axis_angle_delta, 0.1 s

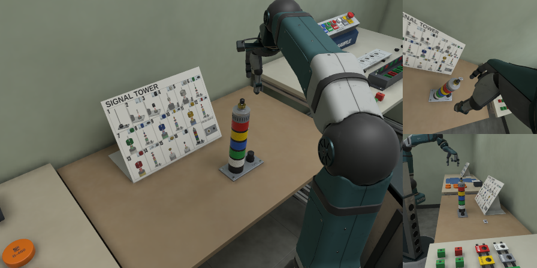R 55 -477 405, 0 1 -100, -5 -100 -1, 51, tips 15 1 124, 15 92 125, 6 43 74. Base. Camera 329 284 827, -14 -78 -61, -99 17 1

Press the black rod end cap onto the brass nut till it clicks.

done
